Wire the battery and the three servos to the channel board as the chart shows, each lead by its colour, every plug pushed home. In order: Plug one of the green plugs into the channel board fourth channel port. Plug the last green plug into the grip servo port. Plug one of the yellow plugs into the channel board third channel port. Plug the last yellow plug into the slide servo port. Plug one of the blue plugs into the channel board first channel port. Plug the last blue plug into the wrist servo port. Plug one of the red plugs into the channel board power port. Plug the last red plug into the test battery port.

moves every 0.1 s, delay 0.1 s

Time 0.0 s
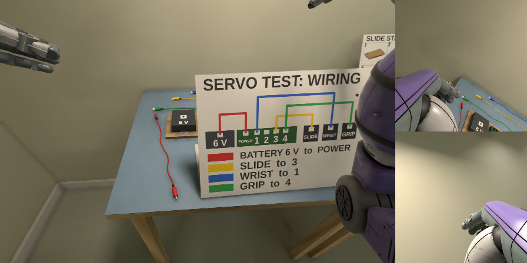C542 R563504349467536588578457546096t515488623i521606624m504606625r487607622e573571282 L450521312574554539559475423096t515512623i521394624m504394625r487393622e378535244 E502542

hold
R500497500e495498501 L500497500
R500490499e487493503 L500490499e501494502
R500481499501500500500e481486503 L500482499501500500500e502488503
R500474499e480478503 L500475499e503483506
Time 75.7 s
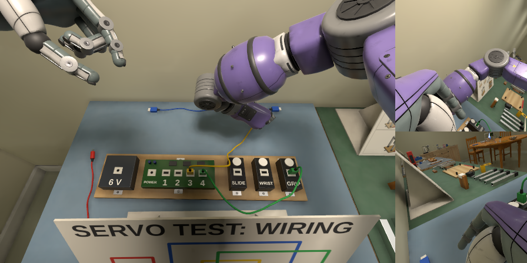C559 R552613334550568553572501431014t515526624i515567625m506544574r490540566e556533305 L473535293563557447436500423012t515472625i516435626m506456574r490460566e377529248 E500559

R501509501501500499500e500512498
L500500500
hold
hold
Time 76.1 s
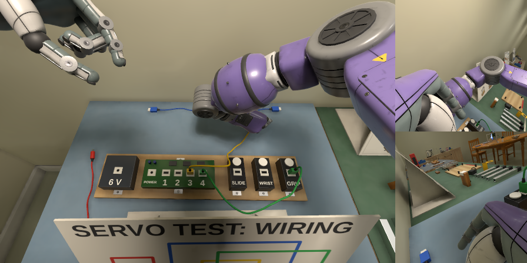C559 R552618335552565555573500431014t515526624i515567625m506544574r490540566e555539304 L473535293563557447436500423012t515472625i516435626m506456574r490460566e377529248 E500559

R500506500500499500500
R499513500
R499516500
R500515500e498515497
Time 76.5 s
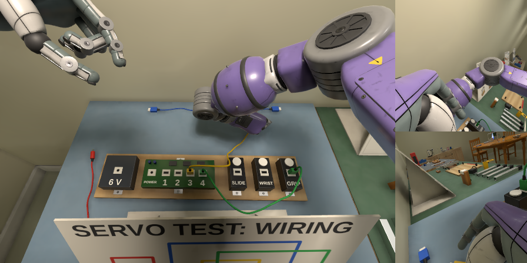C559 R552620335552565555573500432014t515526624i515567625m506544574r490540566e554541304 L473535293563557447436500423012t515472625i516435626m506456574r490460566e377529248 E500559

R500512500e501515497
R500510500e502512497
R500507500
R500504500
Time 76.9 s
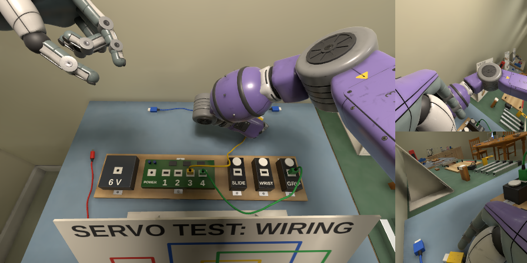C559 R552626335552565555573500432014t515526624i515567625m506544574r490540566e554547303 L473535293563557447436500423012t515472625i516435626m506456574r490460566e377529248 E500559

R500503500
Rt499500500
R500502500
Rt498500500i499501500
Rt498502500i499499500
Rt499504500i500497500
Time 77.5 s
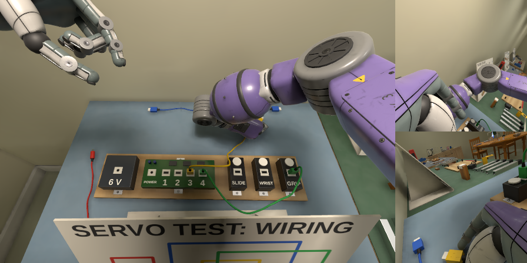C559 R552626335552565556573500432014t516526624i515567625m506544574r490540566e554548302 L473535293563557447436500423012t515472625i516435626m506456574r490460566e377529248 E500559

hold
Rt499505500i500496500
Rt499504500i500496500
Rt499504500i500496500
Rt499504500i500495500
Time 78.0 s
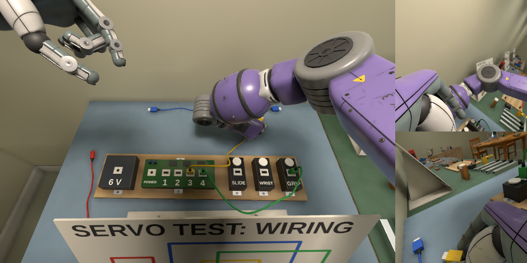C559 R552626335552565556573500432008t516531625i516565626m506544574r490540566e554548302 L473535293563557447436500423012t515472625i516435626m506456574r490460566e377529248 E500559

Rt499505500i500494500
Rt499501499i500497499
Rt499507497i500493497m500500499r500500499
Rt500512496i502488496m500500497r500500497
Rt500515495i502486495
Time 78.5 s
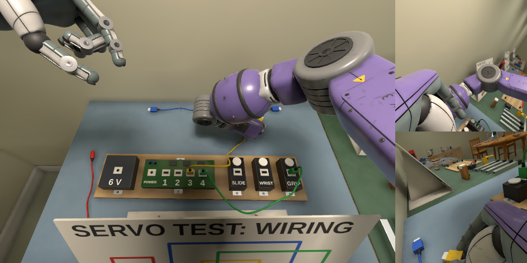C559 R552626335552565556573500432005t516533624i516562625m506544574r490540565e554548302 L473535293563557447436500423012t515472625i516435626m506456574r490460566e377529248 E500559

Rm500500497r500500497
R500499500m500500497r500500497
R500496500t500513496m500500497r500500497
R500491500t500511497i501489497m500500497r500500497
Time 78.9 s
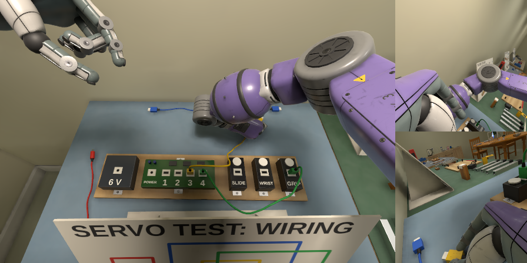C559 R552626335551565556573500432004t516534624i516562625m507544570r490540561e554547302 L473535293563557447436500423012t515472625i516435626m506456574r490460566e377529248 E500559

R500489500t500507498i501493498m500500497r500501497
R500487500t500506499i501494499m500500497
R500486500m500500497
R500487500r500501499
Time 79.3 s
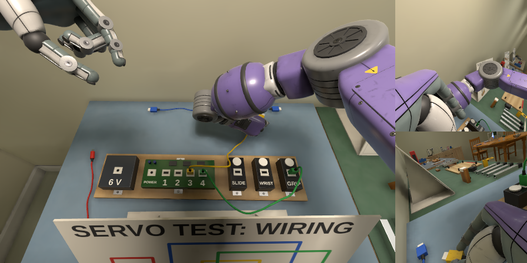C559 R552621335551565556573500432005t516533624i516562626m507544566r490541558e556544303 L473534293563557447436500423012t515472625i516435626m506456574r490460566e377529248 E500559

R500489500
hold
R500498500
hold
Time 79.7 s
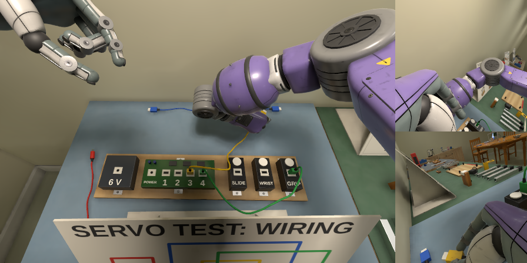C559 R552618335551565556573500432005t516533625i516562626m507544564r490542557e557541304 L473534293563557447436500423012t515472625i516435626m506456574r490460566e377529248 E500559

hold
hold
R500490499497498502500
R499480497494497505500
R499476495491495508500t502507498i501493498m500500501
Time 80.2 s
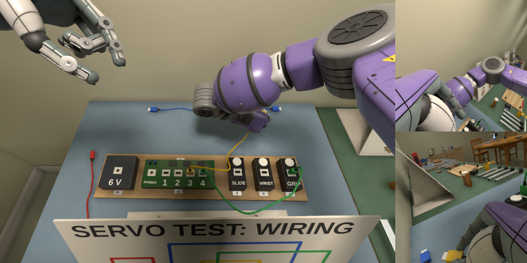C559 R552615335549568555574500433005t516533625i516562626m507544564r490542557e558540304 L473534293563557447436500423012t515472625i516435626m506456574r490460566e377529248 E500559

R498478493489493509500t501506498r500500501
R496478490487492510500t501507498
R495479488486492510500t501508497i501492497m500501499r499500500
R494480486486492510500t501510497i501490497r500501499
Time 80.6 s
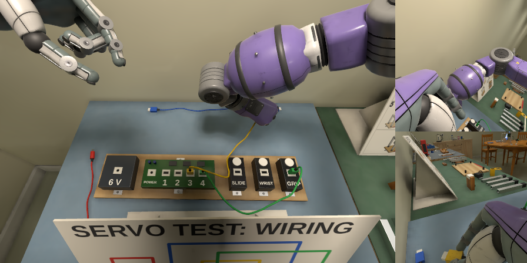C559 R550606331534582546581500441005t516533624i516562626m507544565r490542558e567529303 L473535293563557447436500423012t515472625i516435626m506456574r490460566e377529248 E500559

R493481485486492509500t501511496i502489496m500501498r500501498
R492482483485493508500t501513496i502488496
R491484481485493508500t501514496i502486496e508482496
R490486480484492508500e506479496
